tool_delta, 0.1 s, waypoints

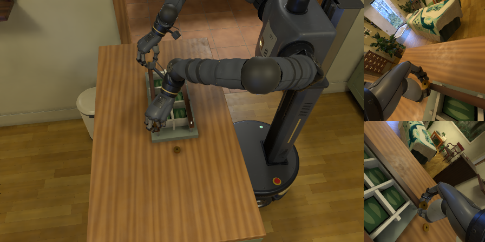R -137 838 962, 0 100 1, -89 0 -46, 17, tips 16 30 124, 24 61 125, 6 64 125, -10 43 56, -22 42 51. L -91 838 635, 0 100 0, 63 0 78, 19, tips 14 -29 124, 24 -62 125, 7 -63 125, -10 -43 56, -22 -42 51. Base. Camera 930, 0 79 61, 100 0 0

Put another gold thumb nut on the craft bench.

R497501500500500465485t497511496i499495498m500493497r500500500l500500500 L498500500500500463485t501489497i499504499m500503499r500500500l501501501 B500500500
